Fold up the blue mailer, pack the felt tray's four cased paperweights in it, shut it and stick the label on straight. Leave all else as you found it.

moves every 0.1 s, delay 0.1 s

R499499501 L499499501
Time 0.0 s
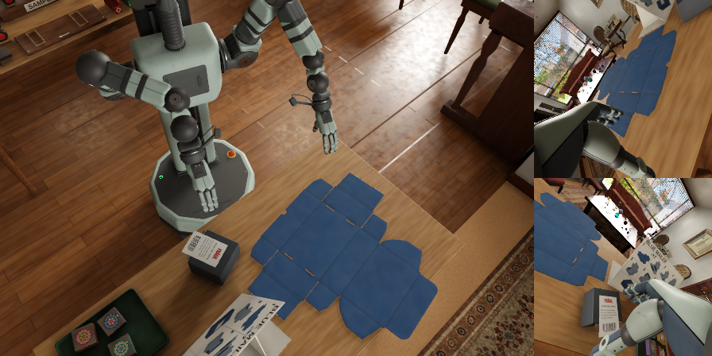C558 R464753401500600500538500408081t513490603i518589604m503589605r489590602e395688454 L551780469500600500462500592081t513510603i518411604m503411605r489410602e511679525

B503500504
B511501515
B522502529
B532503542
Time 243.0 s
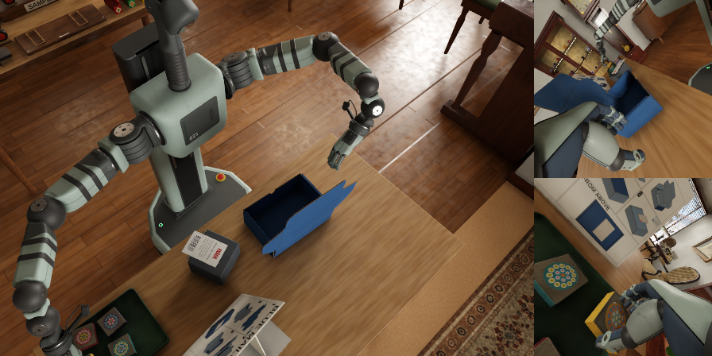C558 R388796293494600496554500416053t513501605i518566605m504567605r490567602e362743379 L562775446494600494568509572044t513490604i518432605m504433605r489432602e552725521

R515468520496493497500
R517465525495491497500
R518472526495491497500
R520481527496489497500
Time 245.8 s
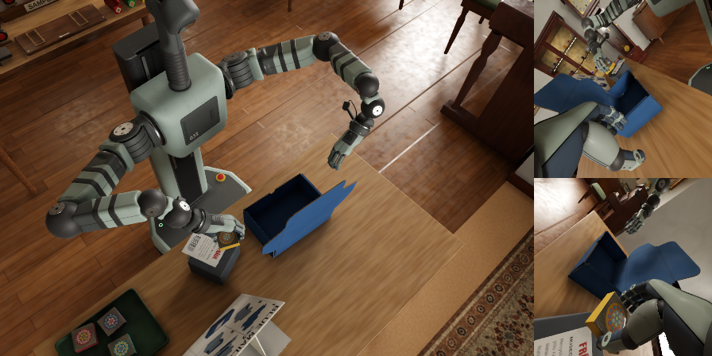C558 R480776381516598489595488530052t512501605i518566605m503567605r489567602e380734371 L562775446494600494568509572044t513490604i518432605m504433605r489432602e552725521

R541501527498488502500
R541501526498490502500e553492496
R541501526498492502500
R540501525498493501500
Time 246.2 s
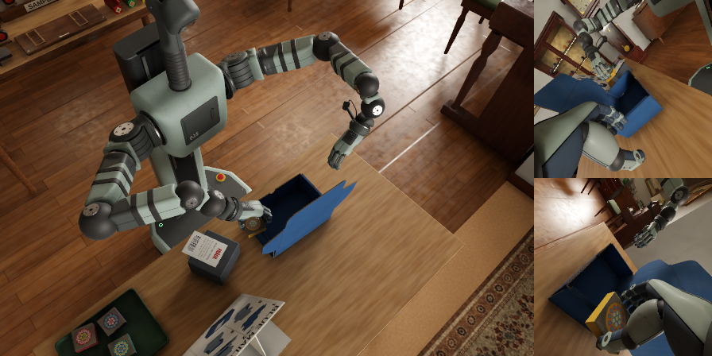C558 R498777392514598489589493545052t512501605i518566605m503567605r489567602e403729367 L562775446494600494568509572044t513490604i518432605m504433605r489432602e552725521

R540501524498493501500
R539502523499493501500
R537502521499494501500e546499514
R535503519498494501500
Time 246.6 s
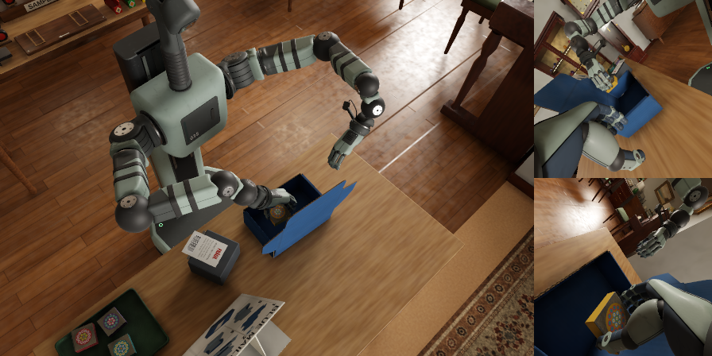C558 R516778402513598488584496554052t512501605i518566605m503567605r489567602e424725371 L562775446494600494568509572044t513490604i518432605m504433605r489432602e552725521

R533505516498495501500
R532509513499497501500
R530513511500498500500
R524517508
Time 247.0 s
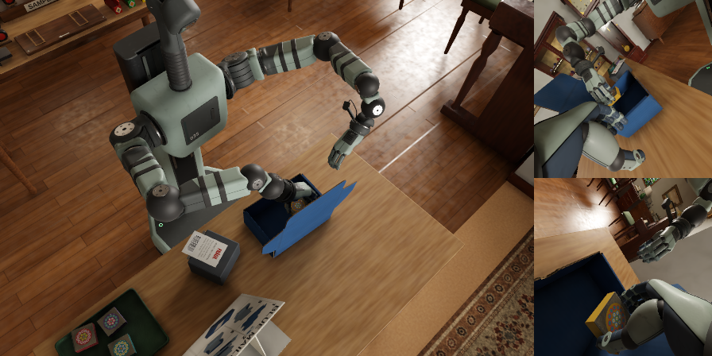C558 R532782409511599487580499560052t512501605i518566605m503567605r489567602e442725378 L562775446494600494568509572044t513490604i518432605m504433605r489432602e552725521

R517519505500499499500
R508520503
R501520501e506516500
R498518500
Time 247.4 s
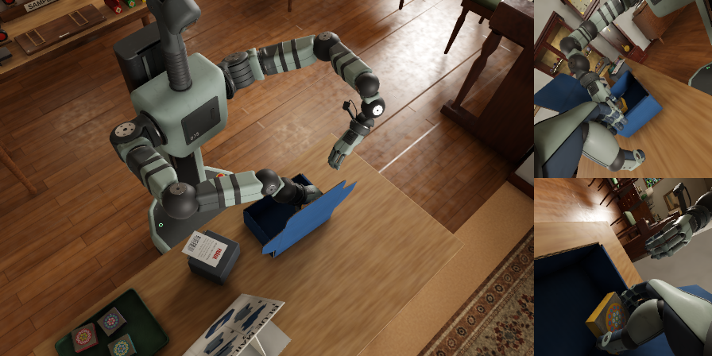C558 R538791411512599487579499561052t512501605i518566605m503567605r489567602e450729382 L562775446494600494568509572044t513490604i518432605m504433605r489432602e552725521

R498516500
R498509500
R499502500
hold
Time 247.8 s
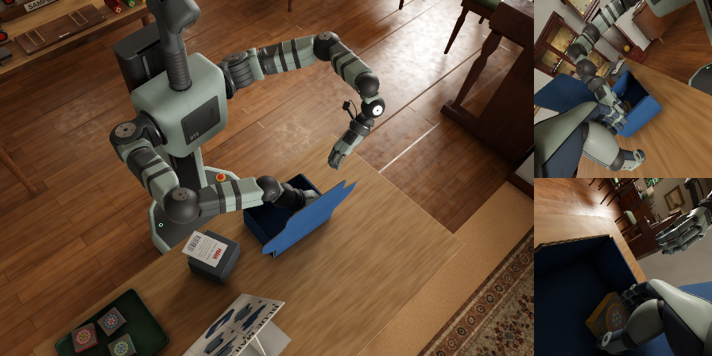C558 R538796411512598487579498561052t512501605i518566605m503567605r489567602e450734381 L562775446494600494568509572044t513490604i518432605m504433605r489432602e552725521

hold
R498499500
hold
R498502500
R497507499
R497510499
R498510499
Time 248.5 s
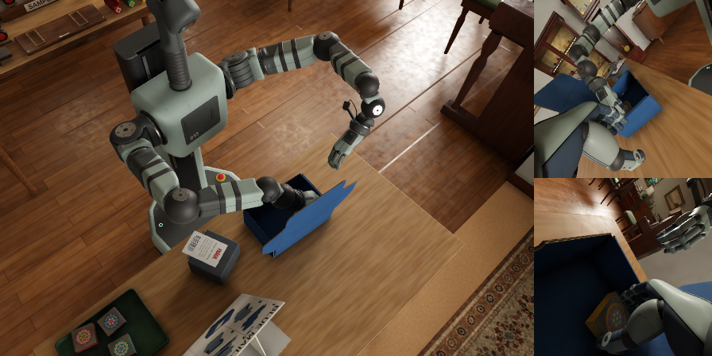C558 R538798411512598487579498561052t512501605i518566605m503567605r489567602e450735381 L562775446494600494568509572044t513490604i518432605m504433605r489432602e552725521

R498508500
R499506500
R499503500
R498502500
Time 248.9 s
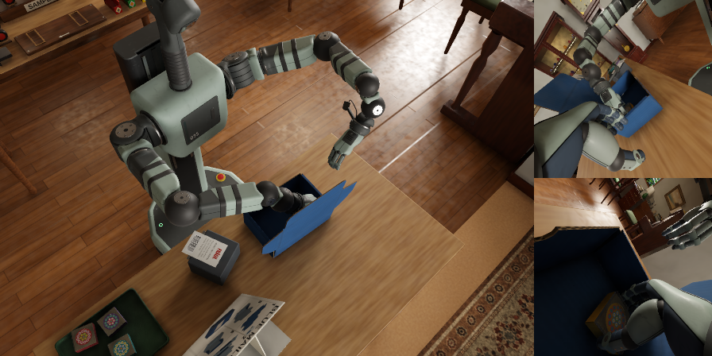C558 R538802410512598487579498561052t512501605i518566605m503567605r489567602e450737381 L562775446494600494568509572044t513490604i518432605m504433605r489432602e552725521

hold
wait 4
R498499500
hold
R498499499
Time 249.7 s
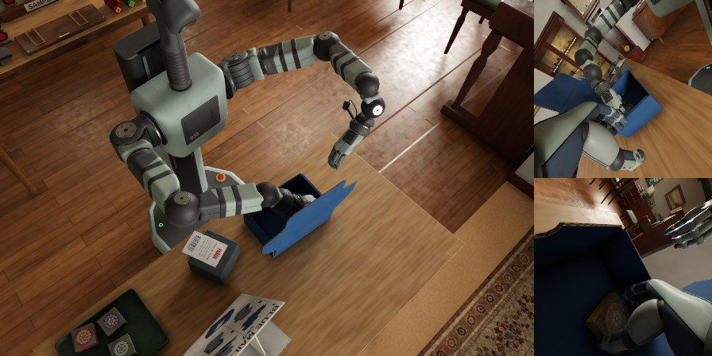C558 R538803410512598487579498561052t512501605i518566605m503567605r489567602e450737380 L562775446494600494568509572044t513490604i518432605m504433605r489432602e552725521

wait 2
Rt501519499i500489498m499495499r501498500
Rt500506501i500496500m500498500r500499500
Rt500499500i500501500m500501500r500501500
hold
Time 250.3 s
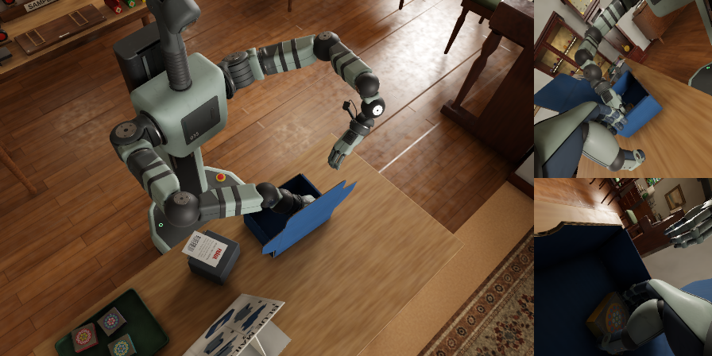C558 R538803410512598487579498561053t513500605i518566605m503567605r490567602e450737380 L562775446494600494568509572044t513490604i518432605m504433605r489432602e552725521

Ri500501500m500501500r500501500
Rt499500500i500501500m500501500r500502500
Rt500498500i500503500m500503500r500503500
Rt500493499i500509500m500509500r500509500
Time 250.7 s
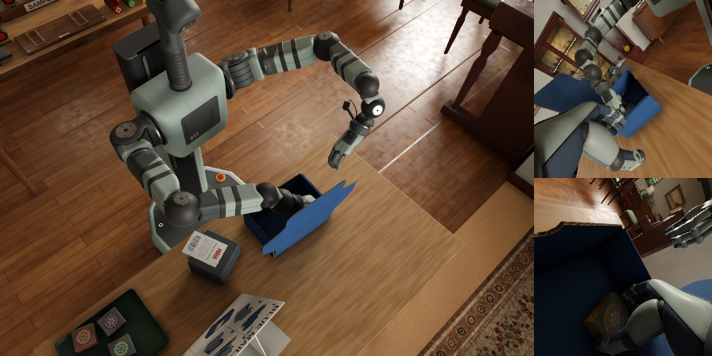C558 R538803410512598487579498561057t512499605i518568605m503568605r490568602e450737380 L562775446494600494568509572044t513490604i518432605m504433605r489432602e552725521

Rt500492499i500512500m500513500r500512500
Rt500495500i500511500r500511500
Rt500499500i500506500r500506500
Rt500502501
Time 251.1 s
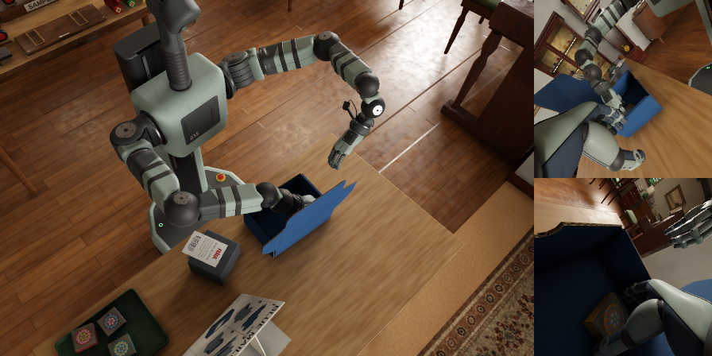C558 R538803410512598487579498561076t512491604i518580606m503580605r490580602e450737380 L562775446494600494568509572044t513490604i518432605m504433605r489432602e552725521

hold
Rt500503501
R499497501t500503500
R498482501t500503500
R497465501500500501500t500502500e498483502
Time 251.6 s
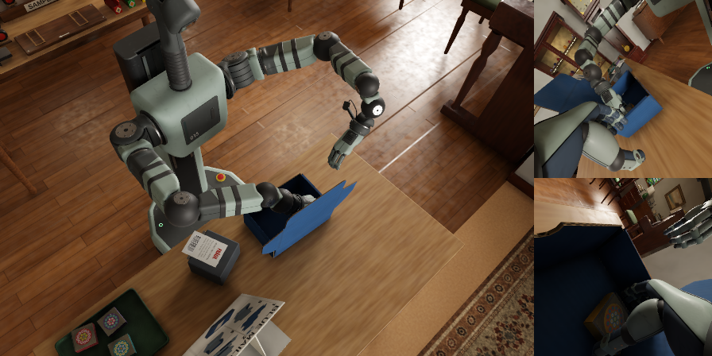C558 R538803410512598487579498561075t512494605i518582606m503582605r490582602e450737380 L562775446494600494568509572044t513490604i518432605m504433605r489432602e552725521

R490457501502500503500
R481458502504500504500
R476471497503500504500
R472484490502501503500
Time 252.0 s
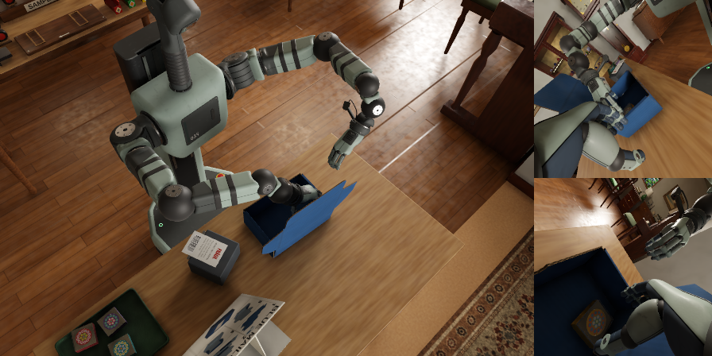C558 R534786411509599490579499561073t512496605i518582606m503582605r490582602e447728380 L562775446494600494568509572044t513490604i518432605m504433605r489432602e552725521

R468491484502501502500
R463493480502500501500e467502482
R459495478
R457496476501500501500
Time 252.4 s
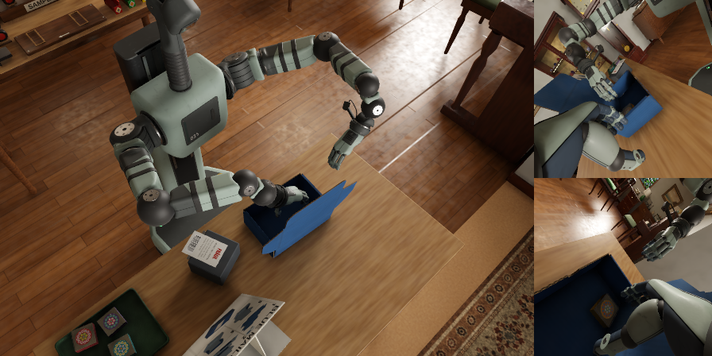C558 R520781405505600493580500560073t512496605i518582606m503582605r490582602e434726374 L562775446494600494568509572044t513490604i518432605m504433605r489432602e552725521

R455496475
R454497474501500501500e456505490
R455498474502501501500
R457497475
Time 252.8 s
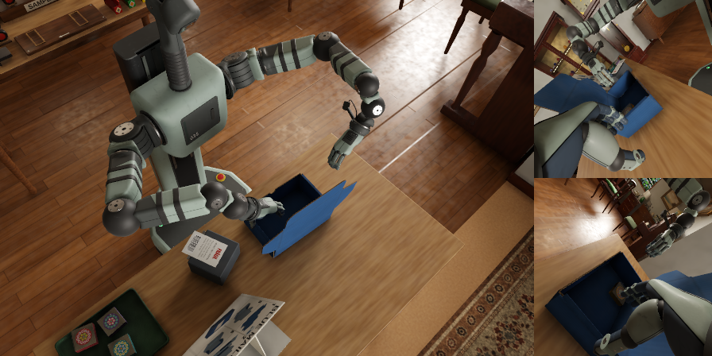C558 R501780394505600494580500560073t512496605i518582606m503582605r490582602e415727368 L562775446494600494568509572044t513490604i518432605m504433605r489432602e552725521

R457497476
R457497475500500501500
R458497473500501501500e466507503
R459498472
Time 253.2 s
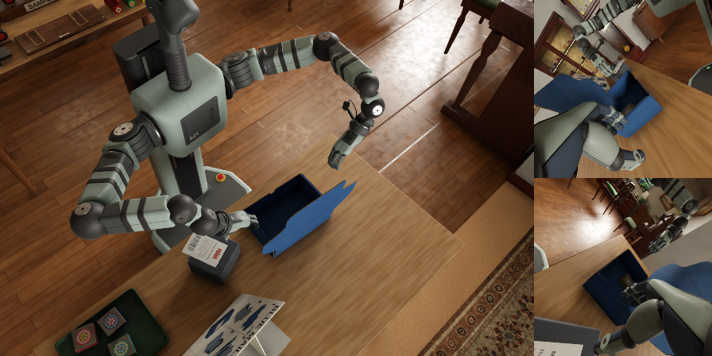C558 R482779383504600495581499559073t512496605i518582606m503582605r490582602e396729368 L562775446494600494568509572044t513490604i518432605m504433605r489432602e552725521

R459499471
R458498470500501501500
R458497470
R458498470
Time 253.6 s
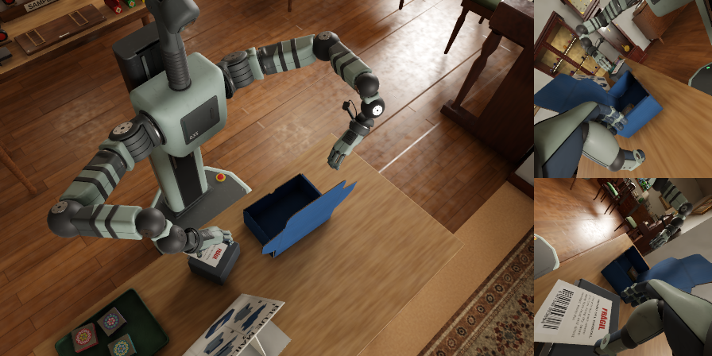C558 R464778370504600495581500558073t512496605i518582606m503582605r490582602e381732371 L562775446494600494568509572044t513490604i518432605m504433605r489432602e552725521

R459499469500501500500
R460499468e488497507
R462499467
R464499466499501501500e500487503
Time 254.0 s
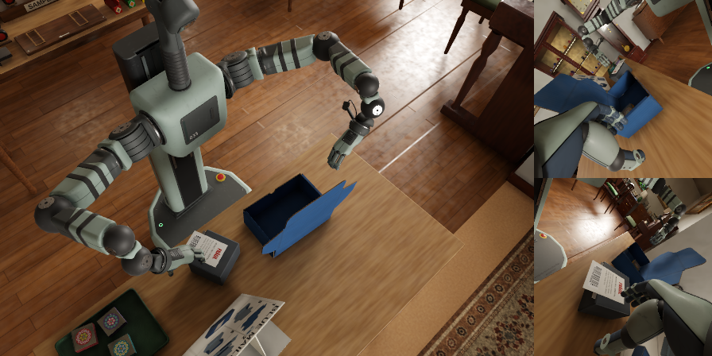C558 R446778356504600496582499557073t512496605i518582606m503582605r490582602e372733374 L562775446494600494568509572044t513490604i518432605m504433605r489432602e552725521

R465501465e506481501
R465502463499501501500e513478499
R469504465500502500500
R474505467e527478496
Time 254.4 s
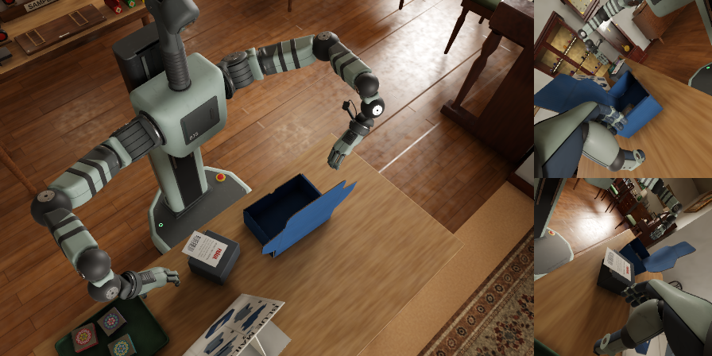C558 R431779341504600496583499556073t512496605i518582606m503582605r490582602e374726375 L562775446494600494568509572044t513490604i518432605m504433605r489432602e552725521

R476507468499501501500
R475506466499501501500
R475509466499501501500e530499492
R477510469499501501500
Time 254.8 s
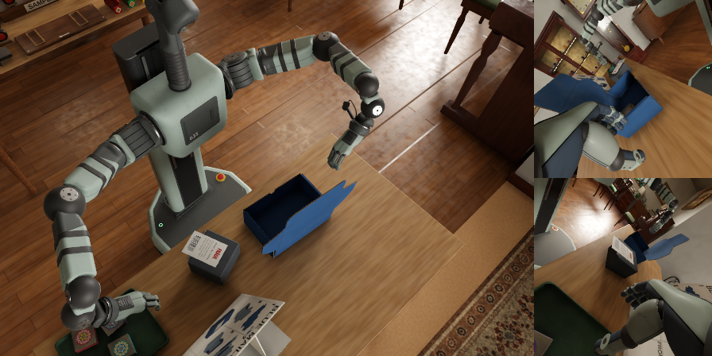C558 R420782326504600496584499554073t512496605i518582606m503582605r490582602e387719373 L562775446494600494568509572044t513490604i518432605m504433605r489432602e552725521

R479513474e512520490
R483514479
R487515484e502524493
R490519488499501501500
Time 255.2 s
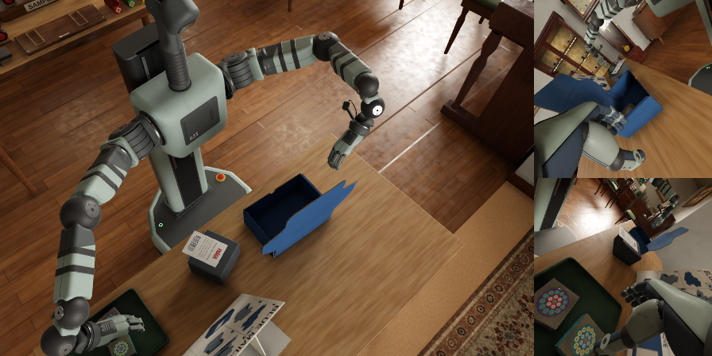C558 R411787313503600495584500554073t512496605i518582606m503582605r490582602e394725369 L562775446494600494568509572044t513490604i518432605m504433605r489432602e552725521

R492521491
R494520493
R496518496499501500500
R498516499
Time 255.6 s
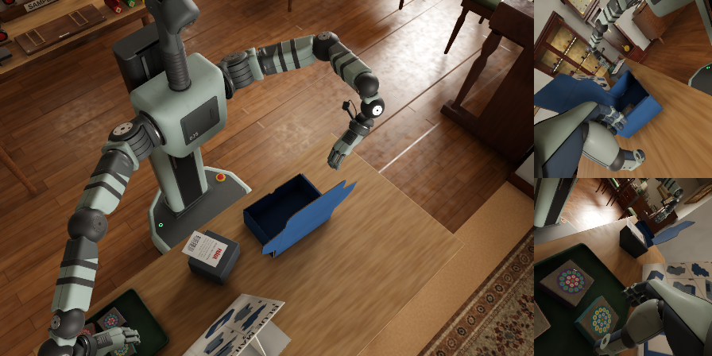C558 R407795308502600495585501553073t512496605i518582606m503582605r490582602e394736367 L562775446494600494568509572044t513490604i518432605m504433605r489432602e552725521

R500514501
R500513502
R500511502
R500508502
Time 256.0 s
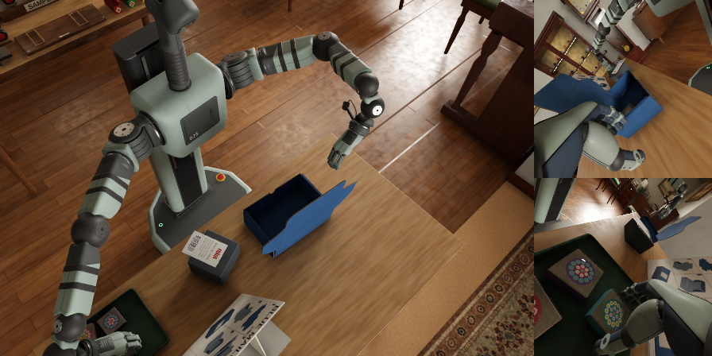C558 R407802308502600494585501552073t512496605i518582606m503582605r490582602e394741366 L562775446494600494568509572044t513490604i518432605m504433605r489432602e552725521

R499504502
hold
R500499502
hold
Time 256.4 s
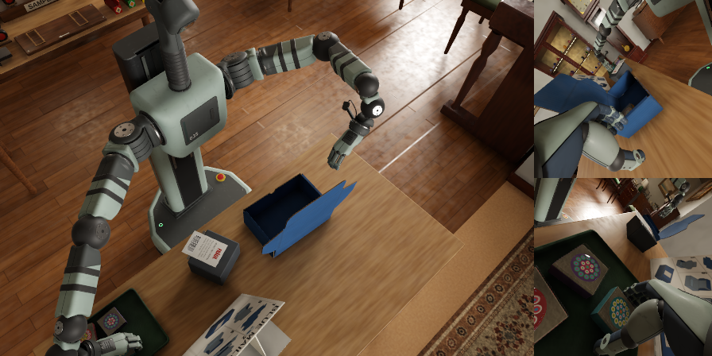C558 R407805308502600494585502552073t512496605i518582606m503582605r490582602e394743366 L562775446494600494568509572044t513490604i518432605m504433605r489432602e552725521

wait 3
R501499503
R501498504
hold
R500499503
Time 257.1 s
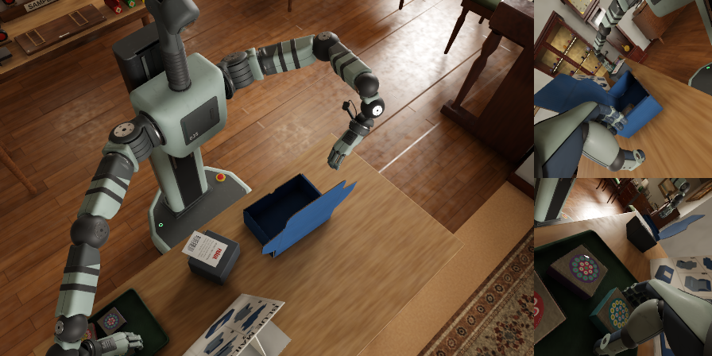C558 R407805308502600494585501552073t512496605i518582606m503582605r490582602e394742366 L562775446494600494568509572044t513490604i518432605m504433605r489432602e552725521

hold
Ri500501500r500499500
Rt500503500i500497500m500496500r500496500
Rt500504500i500496500m500495500r500495500
Rt500504500m500495500r500495500
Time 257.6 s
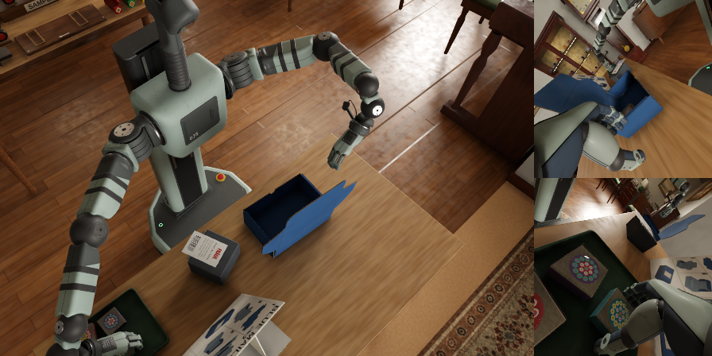C558 R407805308502600494585502552070t512498605i518581606m503580605r490580602e393741366 L562775446494600494568509572044t513490604i518432605m504433605r489432602e552725521

Rt500504500i500497500m500495500r500495500
Rt500504500i500496500m500495500r500495500
Rt500504500m500495500r500495500
Rt500504500i500497500m500495500r500495500
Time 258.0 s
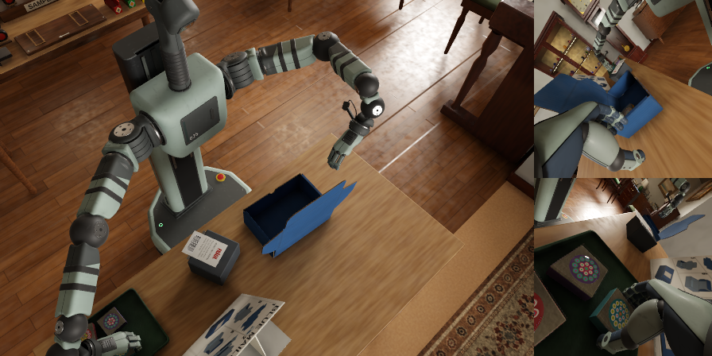C558 R407805308502600494585501552059t512503605i518576606m503574605r490574602e393741366 L562775446494600494568509572044t513490604i518432605m504433605r489432602e552725521

Rt500504500i500496500m500498500r500495500
Rt500499500m500501500r500500501
Ri500496500m500501500r500501500
Ri500496500
Rt500505500i500499500m500498500
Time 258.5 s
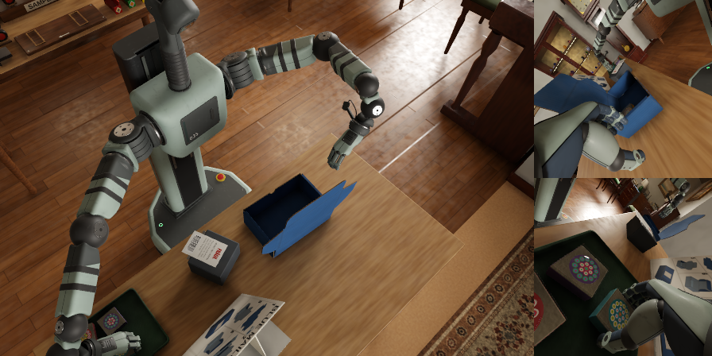C558 R407805308502600494585501552057t513503605i518572606m503573605r489572603e393741366 L562775446494600494568509572044t513490604i518432605m504433605r489432602e552725521

Rt501514500i500496500m500496500r500498500
Rt501522498i499492499m500494499r500497500
Ri499490499m500494499
Rt501521498i500488499m500492499r500497500
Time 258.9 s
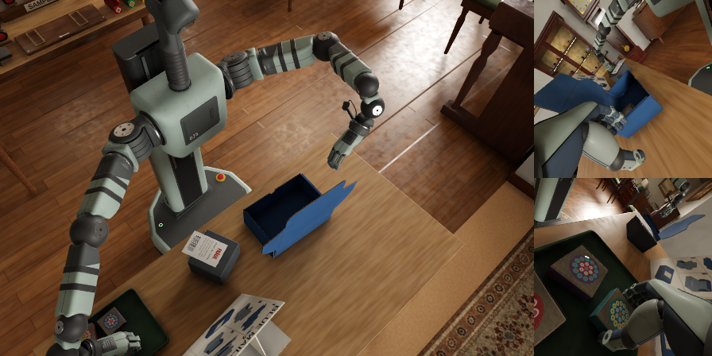C558 R407805308502600494585502552053t513506605i518572605m503572605r489572602e393741366 L562775446494600494568509572044t513490604i518432605m504433605r489432602e552725521

R500497502t500520498i500487499
R500494502m501492499
R500490502
R500486502
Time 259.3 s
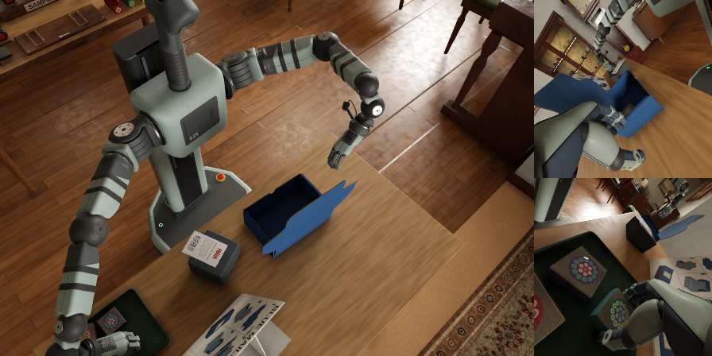C558 R407804308502600494585501552053t513506605i518571605m503571605r489571602e393741366 L562775446494600494568509572044t513490604i518432605m504433605r489432602e552725521

R500483502
R501480502
R500484502
R500492502
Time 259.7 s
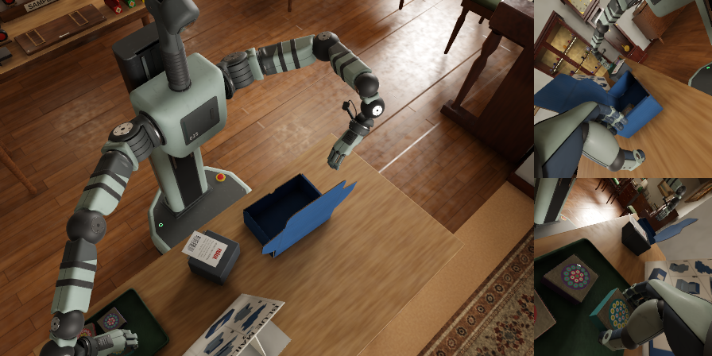C558 R407797308502600494585501552053t513506605i518571605m503571605r489571602e393736367 L562775446494600494568509572044t513490604i518432605m504433605r489432602e552725521

hold
hold
R501496503
R505480509
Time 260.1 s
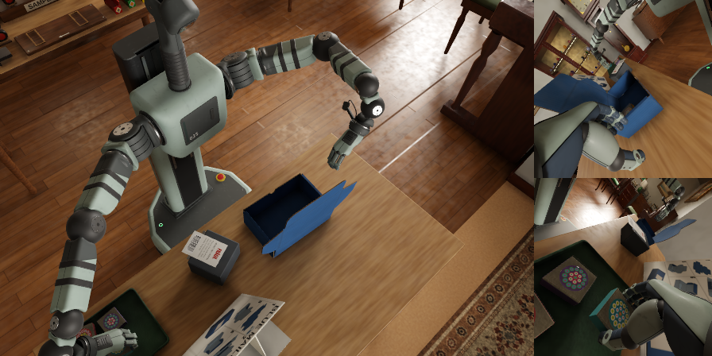C558 R407796308502600494585501552053t513506605i518571605m503571605r489571602e393736367 L562775446494600494568509572044t513490604i518432605m504433605r489432602e552725521

R510464516500499500500
R513463522
R514472525
R517481528500499500500
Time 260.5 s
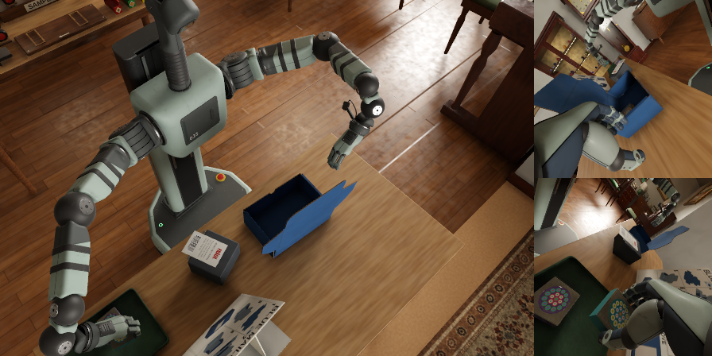C558 R412784315502600494585501553053t513506605i518571605m503571605r489571602e390722371 L562775446494600494568509572044t513490604i518432605m504433605r489432602e552725521

R520486530
R522488533500499500500
R524489535t499521498i500488499r501497500
R527490537501499500500
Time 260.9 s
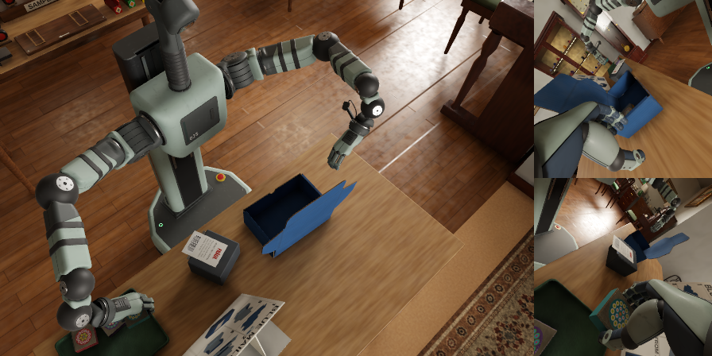C558 R421778328502600494584502554053t513506605i518571605m503571605r489571602e382712377 L562775446494600494568509572044t513490604i518432605m504433605r489432602e552725521

R529492539501498500500
R530494539
R530495538500499500500e487510502
R532496538
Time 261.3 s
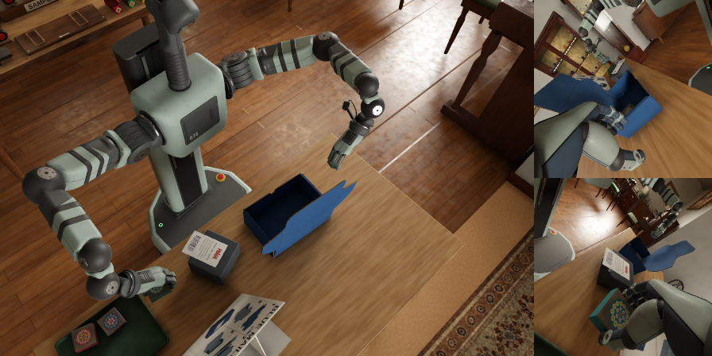C558 R434776344501600494583502556053t513506605i518571605m504571605r490571602e373711382 L562775446494600494568509572044t513490604i518432605m504433605r489432602e552725521

R532497536500499499500
R532498534
R533499534
R534499534501499500500
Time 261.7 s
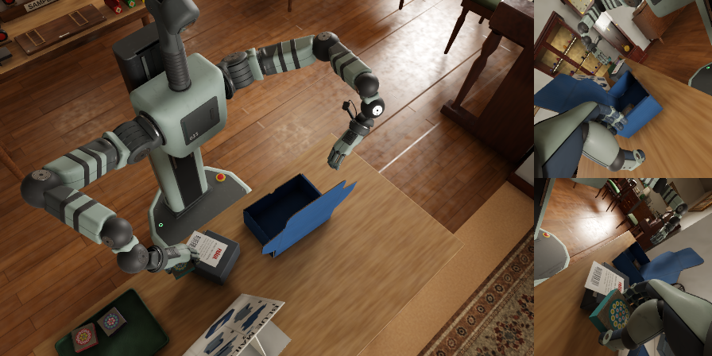C558 R448775359502600494582502557053t512506605i518571605m504571605r490571602e371715381 L562775446494600494568509572044t513490604i518432605m504433605r489432602e552725521

R535500535
R536501535500499499500
R537501535500499499500
R537500534500499499500
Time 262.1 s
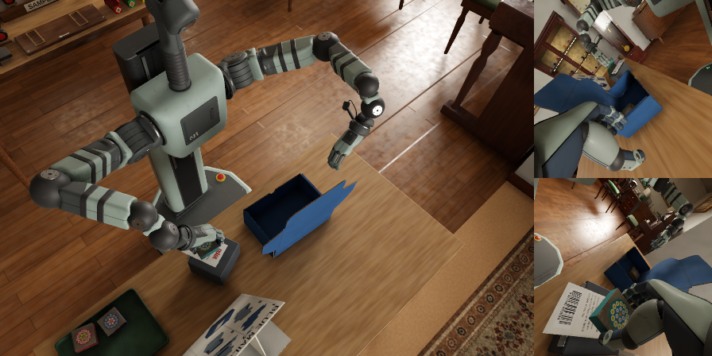C558 R464775374502600494582502558053t512506605i518571605m504571605r490571602e378712379 L562775446494600494568509572044t513490604i518432605m504433605r489432602e552725521

R538501534500499499500
R539501533
R540501532500499499500
R540501531
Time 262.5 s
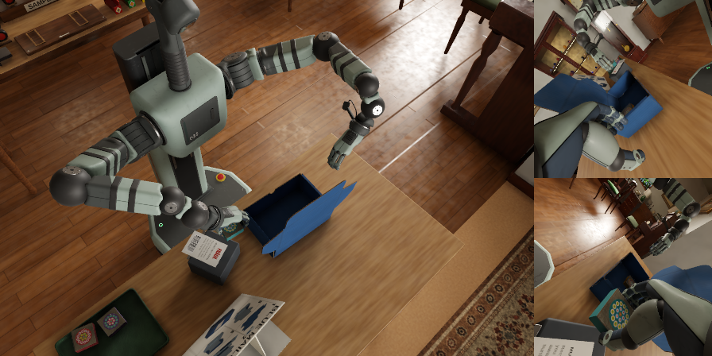C558 R481776388502600494581502559053t512506605i518571605m504571605r490571602e392706378 L562775446494600494568509572044t513490604i518432605m504433605r489432602e552725521

R540501530500499500500t501521498r500497500
R542502529
R543502529
R541502529500499499500
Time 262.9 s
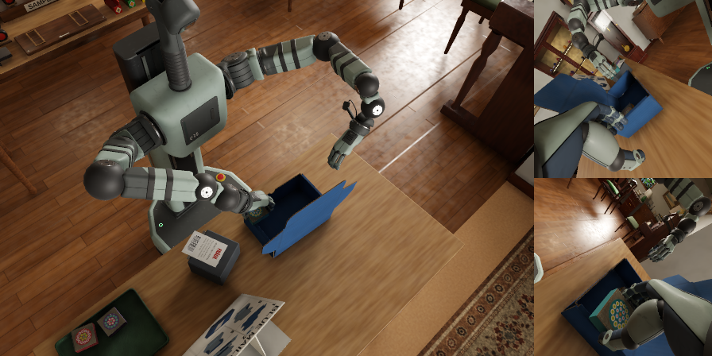C558 R499777401501600494580502560053t513506605i518571605m504571605r490571602e412702380 L562775446494600494568509572044t513490604i518432605m504433605r489432602e552725521

R539503527
R535504525
R530505524e535508510
R526509524
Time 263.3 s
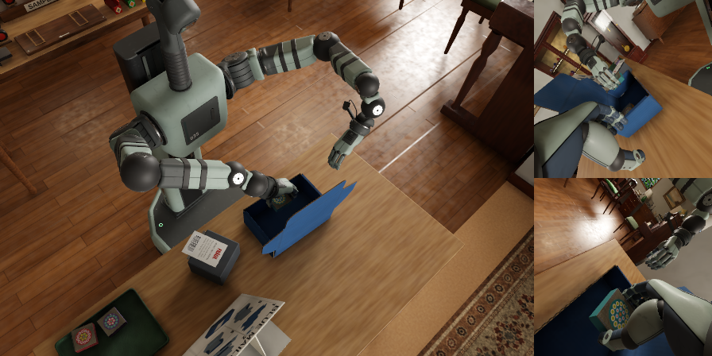C558 R516779413502600494580502560053t513506605i518571605m504571605r490571602e431702385 L562775446494600494568509572044t513490604i518432605m504433605r489432602e552725521

R522515523
R517522520
R511525516
R504525508
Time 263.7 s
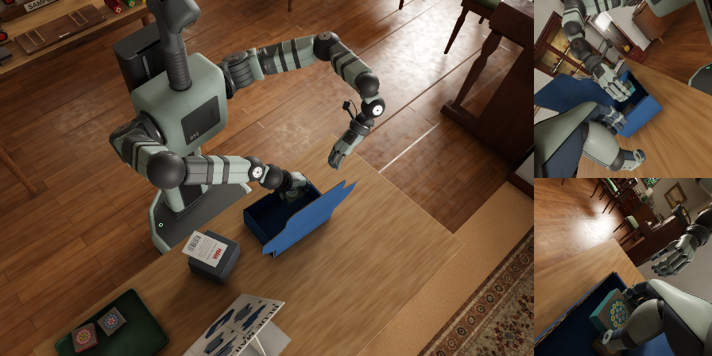C558 R526787422502600494580502560053t513506605i518571605m504571605r490571602e444706389 L562775446494600494568509572044t513490604i518432605m504433605r489432602e552725521

R500523502
R498521500
R499517500
R499510500
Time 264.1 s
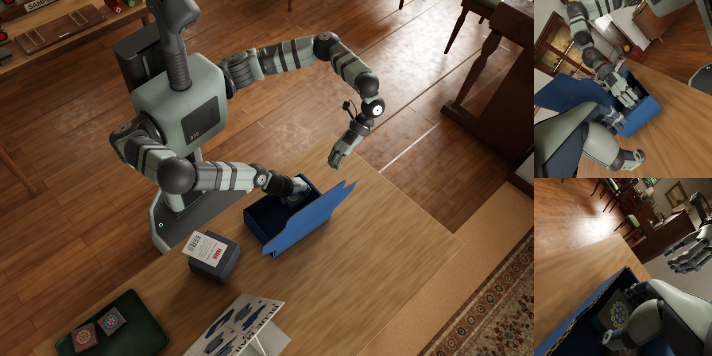C558 R527797423502600494580502560053t513506605i518571605m504571605r490571602e449712389 L562775446494600494568509572044t513490604i518432605m504433605r489432602e552725521

hold
hold
R498498500
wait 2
R498499499
R498499498
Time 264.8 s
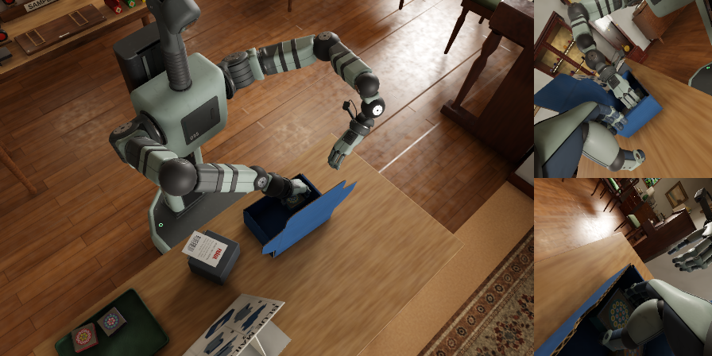C558 R527799423502600494580502560053t513506605i518571605m504571605r490571602e450713389 L562775446494600494568509572044t513490604i518432605m504433605r489432602e552725521

hold
R498499500
hold
Rt502521498m499493499r499497500
R499501499
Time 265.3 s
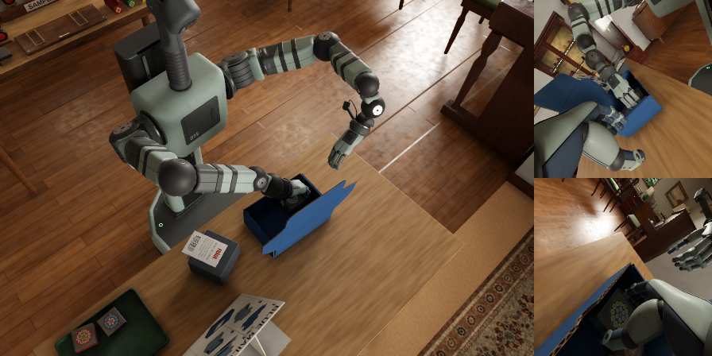C558 R527799423502600494580502560053t513506605i518571605m504571605r490571602e450713389 L562775446494600494568509572044t513490604i518432605m504433605r489432602e552725521

R500507499
R500512499
R499511499
R498509500
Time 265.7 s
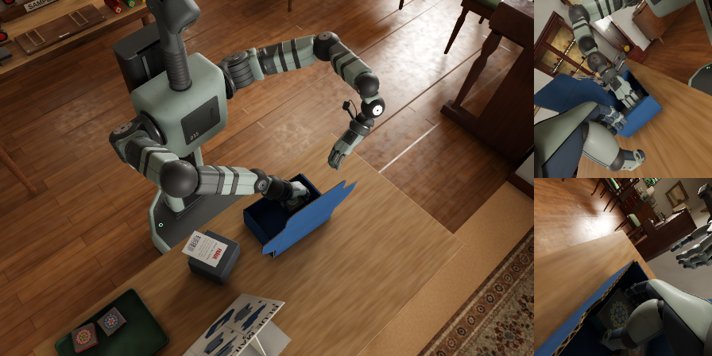C558 R527802422502600494580502560053t514506605i518571605m503571605r489570602e451715389 L562775446494600494568509572044t513490604i518432605m504433605r489432602e552725521

R498506500t499521498
R499504500
R499502500
hold
